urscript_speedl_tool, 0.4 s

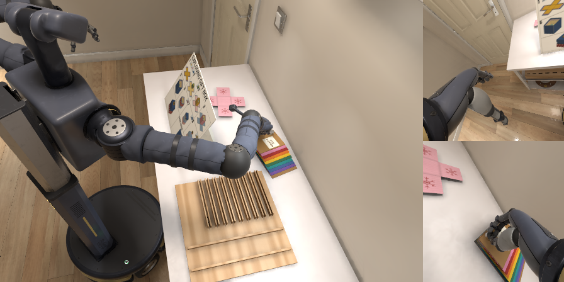R 256 936 801, 2 100 2, 67 -3 74, 1, tips 8 39 123, 24 58 124, 6 53 122, -10 40 63, -21 39 56. L -505 719 1094, 0 100 0, -67 0 -75, 96, tips 15 12 123, 21 -106 124, 4 -106 125, -13 -107 122, -28 -104 102. Base. Camera 1002, 5 78 63, 100 -6 0

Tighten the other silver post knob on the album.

speedl(in_tool([0.003, 0.001, -0.001, 0.00, 0.00, 0.04]), a=5) # right
rq_move(255) # right
set_thumb([-0.003, -0.010, 0.004]) # right
set_index([0.001, 0.005, 0.002]) # right
set_middle([0.000, 0.003, 0.003]) # right
set_ring([0.000, 0.000, -0.007]) # right
set_little([-0.001, 0.001, -0.007]) # right
speedl(in_tool([-0.003, 0.001, -0.002, 0.00, 0.00, 0.00]), a=5) # left
rq_move(0) # left
set_thumb([0.000, 0.000, 0.000]) # left
set_index([0.000, 0.000, 0.000]) # left
set_middle([0.000, 0.000, 0.000]) # left
set_ring([0.000, 0.000, 0.000]) # left
set_little([0.000, 0.000, 0.000]) # left
set_base([0.000, 0.000, -0.002])
